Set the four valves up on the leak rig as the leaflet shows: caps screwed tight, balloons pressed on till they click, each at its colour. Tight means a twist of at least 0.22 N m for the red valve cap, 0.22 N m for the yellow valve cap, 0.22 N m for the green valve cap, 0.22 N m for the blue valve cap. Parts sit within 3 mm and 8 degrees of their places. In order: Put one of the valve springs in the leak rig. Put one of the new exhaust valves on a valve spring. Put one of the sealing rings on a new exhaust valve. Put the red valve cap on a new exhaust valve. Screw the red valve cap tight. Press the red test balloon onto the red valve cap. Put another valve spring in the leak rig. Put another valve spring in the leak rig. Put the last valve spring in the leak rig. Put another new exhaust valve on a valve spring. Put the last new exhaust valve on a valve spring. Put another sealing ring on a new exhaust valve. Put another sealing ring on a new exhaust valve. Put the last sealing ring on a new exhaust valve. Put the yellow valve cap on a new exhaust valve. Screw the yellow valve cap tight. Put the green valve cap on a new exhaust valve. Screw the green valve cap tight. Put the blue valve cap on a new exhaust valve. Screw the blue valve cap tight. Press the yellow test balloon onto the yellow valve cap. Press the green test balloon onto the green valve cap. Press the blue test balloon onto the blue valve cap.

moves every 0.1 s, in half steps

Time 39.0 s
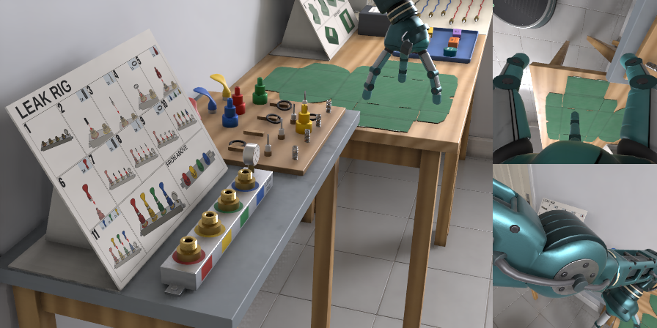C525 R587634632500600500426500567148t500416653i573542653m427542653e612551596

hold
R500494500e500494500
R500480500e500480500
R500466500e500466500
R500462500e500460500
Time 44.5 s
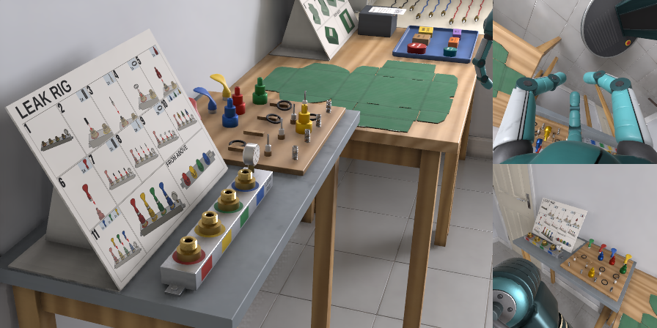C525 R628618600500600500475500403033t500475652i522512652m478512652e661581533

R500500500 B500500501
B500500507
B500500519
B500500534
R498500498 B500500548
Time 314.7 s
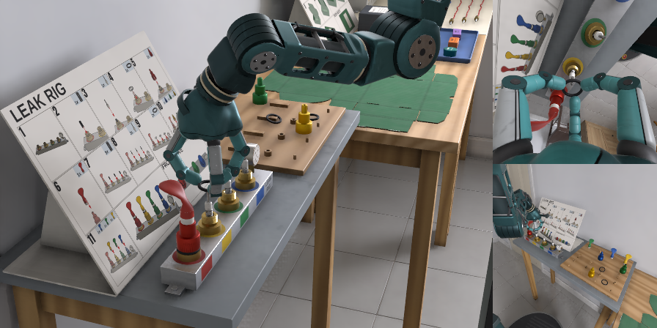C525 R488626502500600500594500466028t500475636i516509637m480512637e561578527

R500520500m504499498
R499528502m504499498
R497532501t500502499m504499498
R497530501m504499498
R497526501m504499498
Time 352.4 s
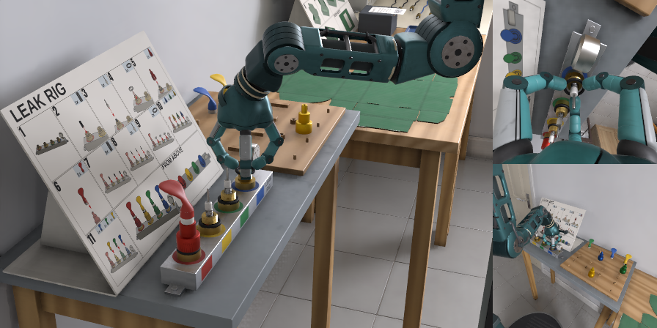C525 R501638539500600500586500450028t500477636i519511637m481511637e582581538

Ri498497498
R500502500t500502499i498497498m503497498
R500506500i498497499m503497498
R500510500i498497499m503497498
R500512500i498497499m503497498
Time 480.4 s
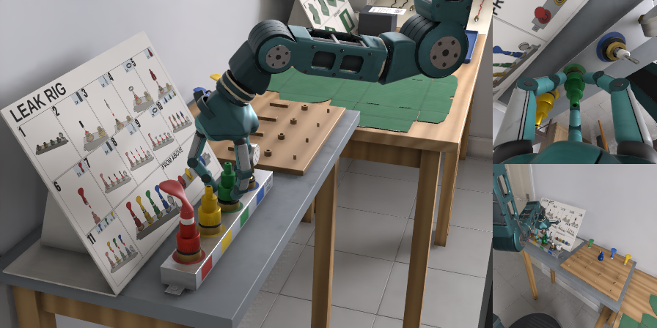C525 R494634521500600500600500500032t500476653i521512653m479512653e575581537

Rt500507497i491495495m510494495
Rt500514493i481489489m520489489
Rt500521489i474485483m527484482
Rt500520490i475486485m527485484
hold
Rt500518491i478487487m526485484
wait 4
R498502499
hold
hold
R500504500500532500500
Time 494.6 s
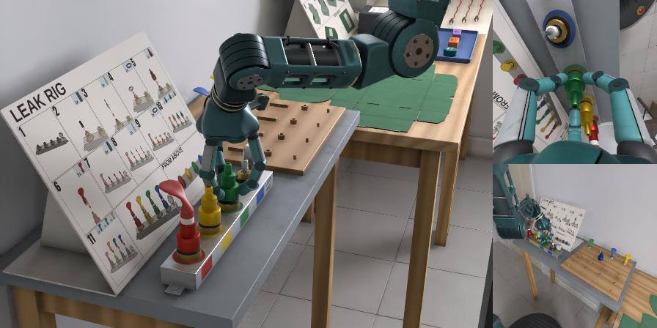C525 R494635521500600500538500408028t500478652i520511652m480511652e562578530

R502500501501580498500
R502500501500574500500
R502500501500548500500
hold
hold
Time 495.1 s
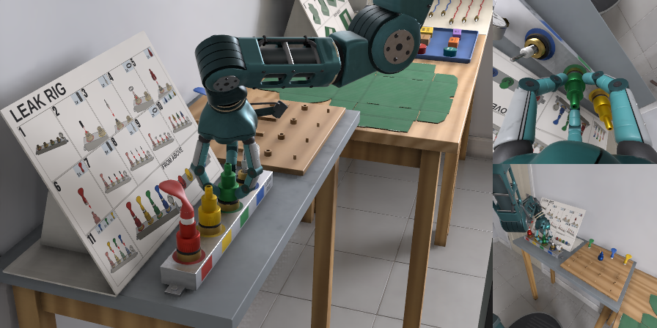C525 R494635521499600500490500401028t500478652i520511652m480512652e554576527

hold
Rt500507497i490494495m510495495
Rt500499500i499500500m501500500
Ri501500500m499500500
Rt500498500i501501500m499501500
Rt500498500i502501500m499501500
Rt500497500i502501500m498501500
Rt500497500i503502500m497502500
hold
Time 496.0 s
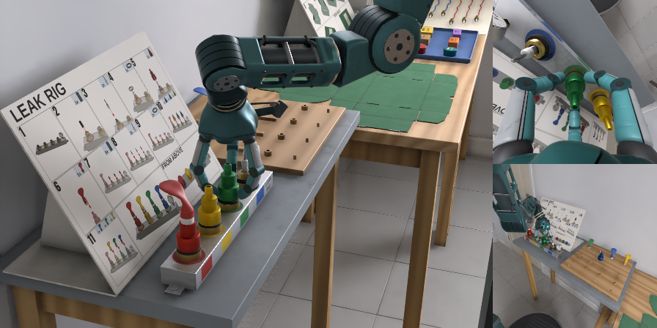C525 R494635521500600500490500401036t500474652i522513653m477514653e554576527

Ri503501500
Rt500498501
hold
hold
R498500499500480500500t500499500
R498500499500446500500
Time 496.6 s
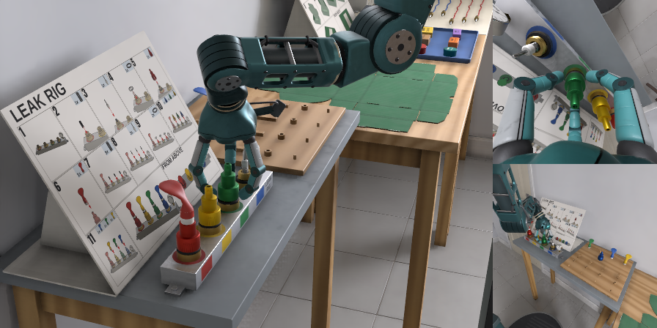C525 R494635521500600500499500400042t500471653i525515653m474515653e554576527

R500500500500416500500
R502500501500406500500
R501500503500404500500
R499500502500404500500
R500500500499404502500
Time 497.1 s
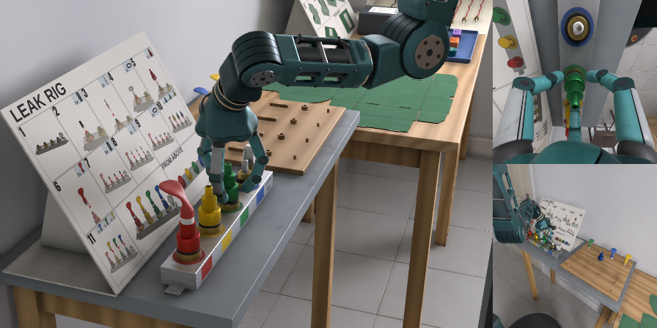C525 R494635521501600500573499432042t500471653i525515653m474515653e566579532

R500500500499406502500
R500500500499406502500
R500500500500404500500
R497498501499424502500
R497498501499460502500
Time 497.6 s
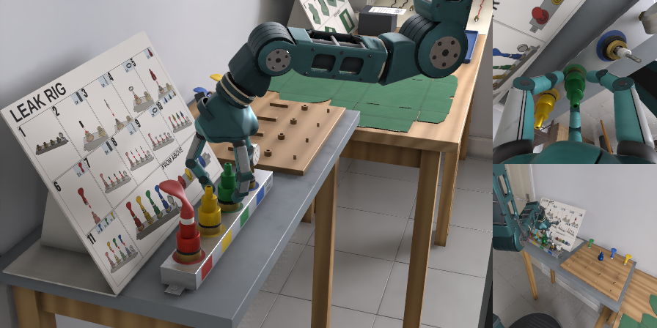C525 R494635521500600500600500497042t500471653i525515653m474515653e575581536

hold
hold
hold
Rt500505500i495497500m505497500
hold
Rt500505500i495497500m505497500
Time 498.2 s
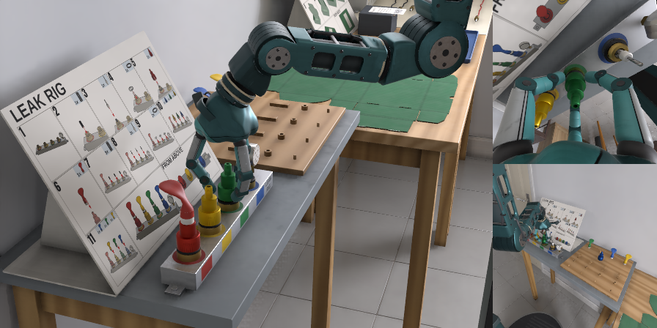C525 R493635521500600500600500502035t500474653i522513653m477513653e575581537

Rt500505500i495497500m505497500
Rt500505500i499499500m501499500
Rt500504498i494497497m506497497
Rt500511495i484491492m516491492
Rt500519490i474485484m525486485
Rt500521489i472484482m527484483
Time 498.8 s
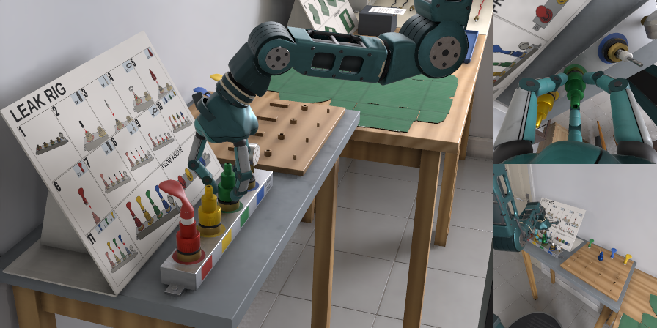C525 R493635521500600500600500502028t500478652i520511653m480511652e575581537

Ri473484483
Rt500520490
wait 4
R502498501
hold
hold
R502498501500532500500
R502498501500562500500
R502500501501578498500
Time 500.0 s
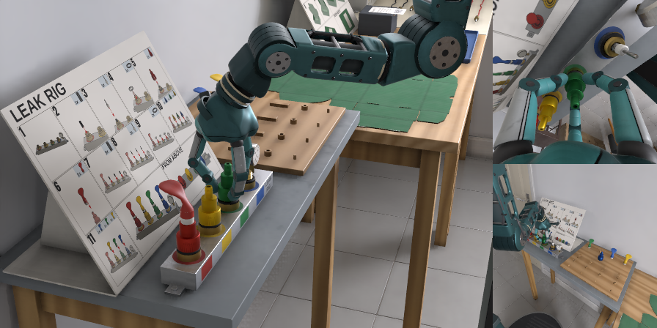C525 R493635521500600500598500481028t500479652i519511652m480511652e574581536

R502498501501580498500
R502498501500580500500
R502498501502580501500
R502500501500580500500
R502500501501580498500
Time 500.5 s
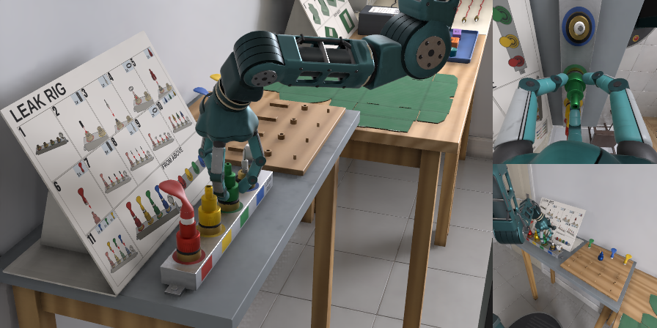C525 R494635521499600500563500422027t500479652i519511652m480511652e566579532

R502500501501580498500
R502500501501580498500
R502500501500580500500
R502500501501574498500
R502498501501548498500
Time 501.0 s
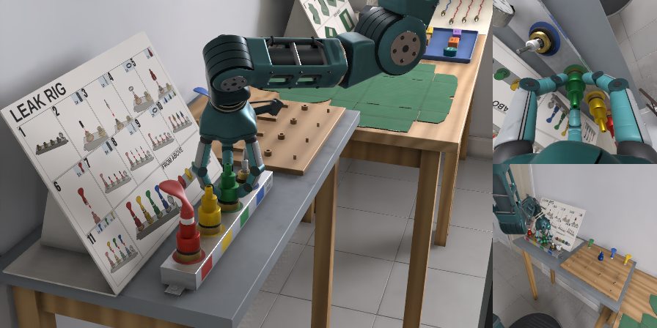C525 R494635521499600500498500400027t500479651i519511652m480511652e555576528

hold
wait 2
Rt500510496i485492493m515492493
Rt500499500i499500500m501500500
Ri501500500m499500500
R502500501t500499500i501501500m499501500
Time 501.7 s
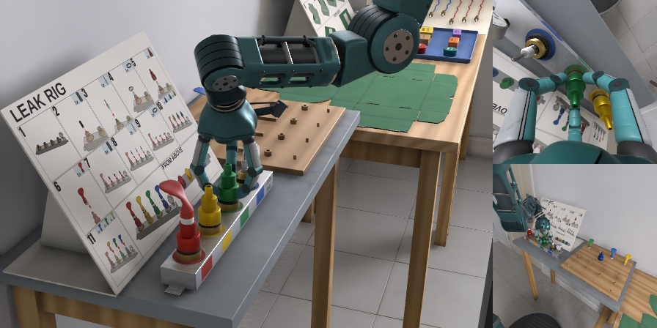C525 R494635521500600500490500401032t500477652i521512653m478513653e554575527

Rt500498499i501501499m499501499
Ri502501499m499501499
Rt500495500i504502499m497502499
Ri504502500m497502500
Rt500496501m498501500
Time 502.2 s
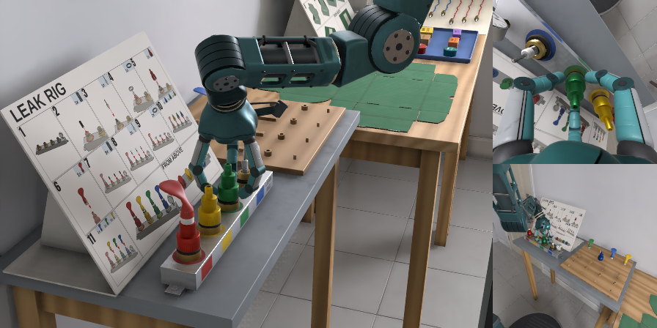C525 R494635521500600500490500401041t500472652i525514652m475515652e554576527

hold
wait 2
R500500500500480500500
R498500499500446500500
R500500500500416500500
R500498500500406500500
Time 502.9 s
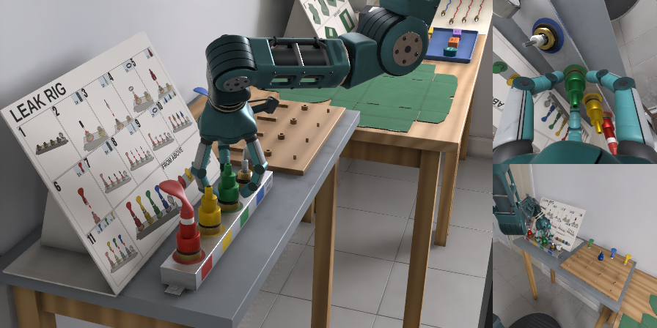C525 R494635521500600500514500401042t500471652i525515652m474515652e559577529

R502498501499404502500
R500500500499404502500
R500502500500404500500
R500500500500404500500
R500500500499406502500
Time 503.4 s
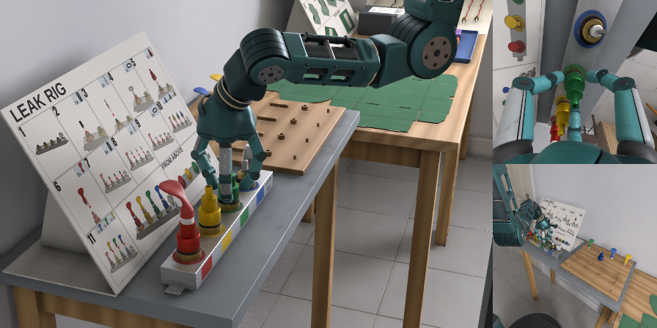C525 R494635521501600500588499453042t500471652i525515652m474515652e571580534

R499500502499406502500
R499500502499426502500
R499498502499460502500
R499500502
hold
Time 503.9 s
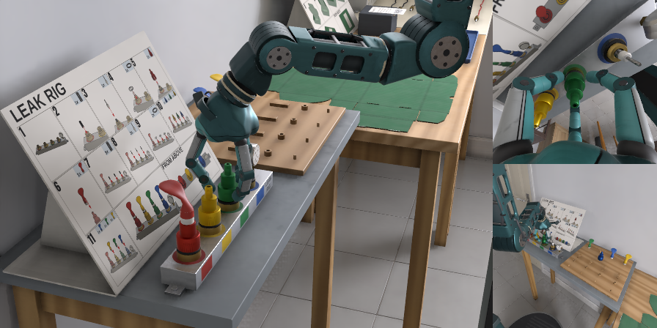C525 R494635521500600500600500502042t500471652i525515652m474515652e575581537

hold
hold
hold
R502502501
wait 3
Rt500504500i497498500m504498500
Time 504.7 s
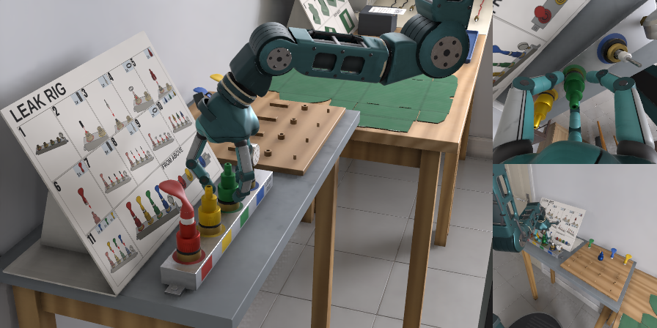C525 R494635521500600500600500502042t500471652i525515652m474515652e576581537

hold
Rt500504500i496498500
Rt500504500i496498500m504498500
Rt500499500m504498500
Rt500499500i496498500m499500500
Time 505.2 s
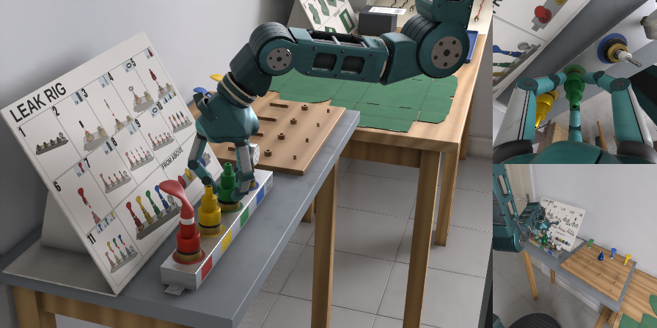C525 R494635521500600500600500502033t500475652i521512652m478513652e576581537

Rt500501500i499500500m501499500
Rt500510497i490494495m511494495
Rt500517493i482490490m520489490
Rt500514495i484491492m517490492
Rt500515494i483490491m519489490
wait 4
R498498499
hold
hold
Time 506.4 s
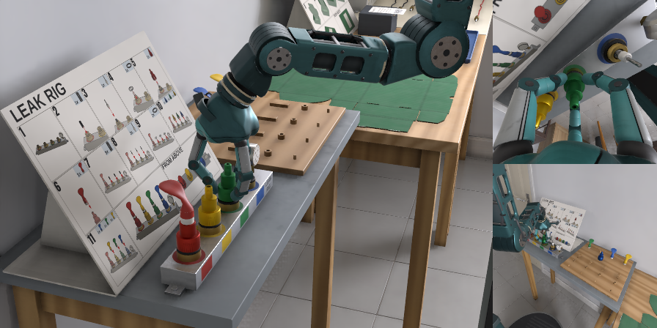C525 R494635521500600500600500501029t500477652i519511651m479512652e576581537

R500498500500530500500
R500498500500562500500
R500498500500578500500
R500498500500580500500
R500498500500582500500m519490490
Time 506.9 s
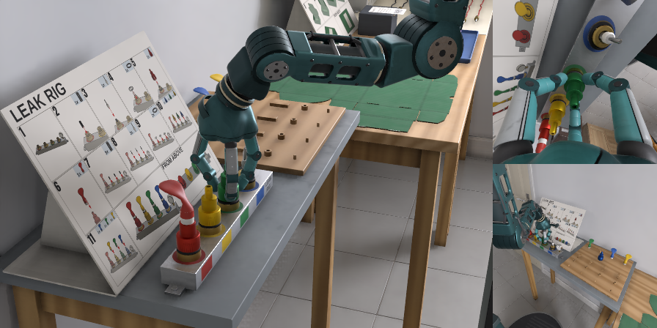C525 R494635521500600500589500455029t500477652i519511651m480512652e572580535

R500498500501582498500t500515493i482490491m520489490
R499500502501580498500
R499500502500578500500t500514493i483491491m519490490
R499498502500578500500t500516492i481489489m522489488
R499498502500580500500t500518491i478488487m524487486
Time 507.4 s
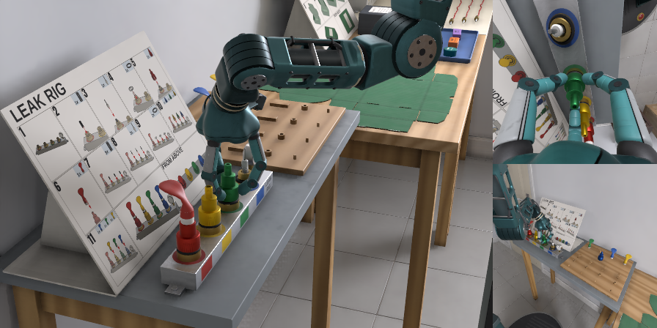C525 R494635521500600500539500408028t500478652i519511651m480512652e562578530

R499500502501580498500t500520490i476487485m526486484
R501498503501576498500i476487485m526486484
R501498503500550500500i476487485m526486484
Ri476487486m526486485
Ri476487486m526486485
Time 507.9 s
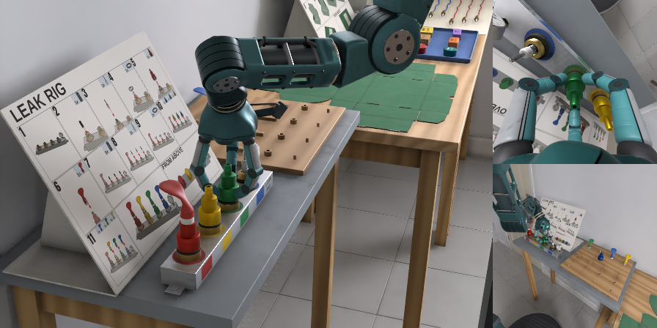C525 R494635521499600500489500401028t500478651i519511651m480512652e554576527

Ri476487486m526487485
Rt500515493i481490490m521490489
Rt500505498i493496497m507496497
Rt500499500i501500500m499500500
Rt500499500
Rt500498500i501501500m499501500
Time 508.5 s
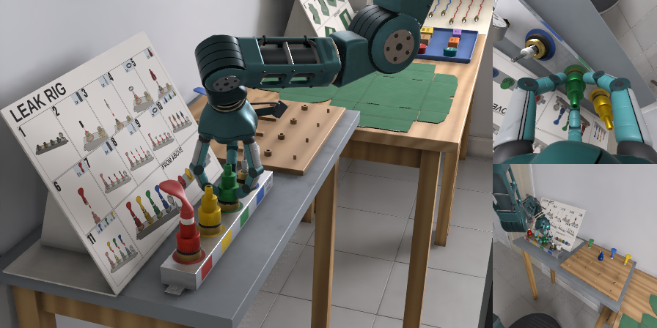C525 R494635521499600500489500401032t500477652i521512652m478513652e554576527

R499502502t500498500i501501500m499501500
Rt500497500i502501500m498501500
Ri502501499m498501499
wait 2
Rt500499500
Rt500498500i501501501m500500501
R500500500500494500500m499500501
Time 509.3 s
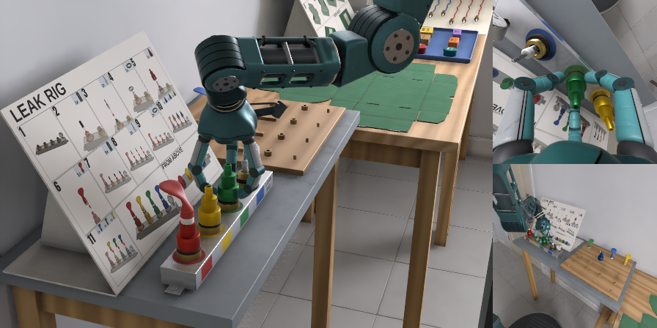C525 R494635521500600500489500401039t500473652i523514651m475514651e554576527

R501500498498462499500
R501500498498428499500t500499501i501501501
R502500501500408500500
R502498501502404501500
R500498500502404501500
